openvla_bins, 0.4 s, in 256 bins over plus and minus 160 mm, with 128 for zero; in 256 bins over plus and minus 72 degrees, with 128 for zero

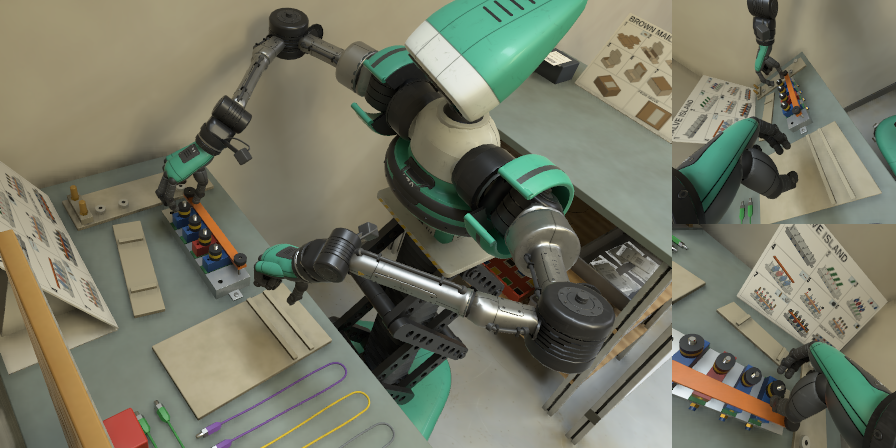R -326 -48 1220, -18 70 69, -84 25 -48, 33, tips 15 22 124, 23 70 125, 6 71 125, -10 41 61, -21 40 55. L -96 118 1011, -18 71 68, 71 57 -41, 34, tips 15 -23 124, 23 -71 125, 6 -71 125, -10 -40 66, -21 -39 60. Base. Camera 1801, 16 -71 -68

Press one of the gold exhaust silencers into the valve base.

129 126 126 128 128 128 76 128 132 128 129 126 128 128 125 128 128 127 131 128 127 131 128 128 128 128 128 128 89 128 128 128 128 128 128 128 128 128 128 128 128 128 128 128 128 128 128
